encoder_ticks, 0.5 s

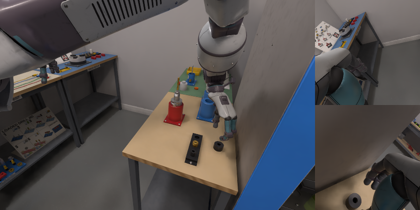R joints 17 115 -48 87 -65 76 -21, 249 -865 100, 0 1 -100, -100 4 0, 60, tips 21 18 153, 34 98 154, 9 98 154. L joints 132 19 -101 122 64 -85 106, 589 -117 272, 0 0 -100, -100 0 0, 119, tips 21 13 152, 30 -130 154, 6 -130 154. Torso joints 458. Base. Camera -214 -481 538, 84 -18 -51, -20 -98 2
2241,3357,1498,3037,1309,2911,1809,60,21,18,153,34,98,154,9,98,154,3551,2267,894,3434,2778,1077,3250,119,21,13,152,30,-130,154,6,-130,154,458,0,0,2048

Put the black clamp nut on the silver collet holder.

2242,3359,1478,3043,1296,2886,1796,60,22,17,153,34,98,154,9,98,154,3551,2266,894,3434,2778,1076,3250,119,21,13,152,30,-130,154,6,-130,154,458,0,0,2048
